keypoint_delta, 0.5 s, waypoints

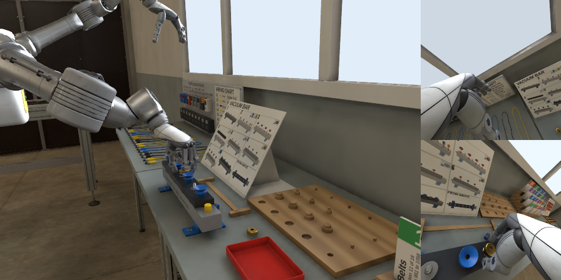R -98 319 918, 0 100 0, 92 0 -39, 22, tips 14 24 134, 17 78 136, 7 48 78, -11 44 70. L -159 -91 1338, 0 100 0, -84 0 -54, 104, tips 9 10 133, 25 -112 135, 6 -113 135, -11 -113 131. Camera 415, -1 24 97, 100 5 0

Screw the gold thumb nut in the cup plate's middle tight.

R499500500505501469498501529t500499500i500499500m500500503r500500500 L499500500501500499501499499
